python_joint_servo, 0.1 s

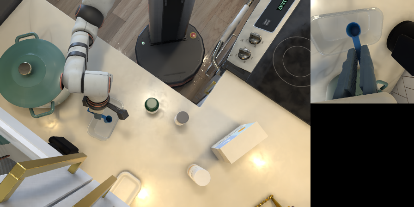R joints 33 44 84 -152 102 -78, 498 -385 127, 25 -24 -94, 89 -32 32, 11. Torso joints 867. Camera 617 -210 936, -15 3 -99, 16 99 0
arm.servo_j([0.581, 0.764, 1.464, -2.648, 1.782, -1.367])
arm.gripper.move(0.011)
torso.move(0.867)

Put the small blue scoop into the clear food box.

arm.servo_j([0.528, 0.747, 1.446, -2.660, 1.715, -1.359])
arm.gripper.move(0.000)
